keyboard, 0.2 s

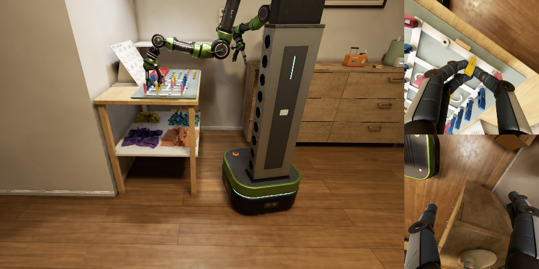R 316 321 1875, 6 100 3, -50 0 86, 126, tips 0 -75 146, 12 74 147, -12 74 147. L -274 348 1260, 12 99 3, -89 13 -43, 0, tips 0 8 145, 12 -14 147, -12 -3 145. Base. Camera 1188, 0 48 88, 100 0 0

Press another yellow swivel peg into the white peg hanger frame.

L> f7
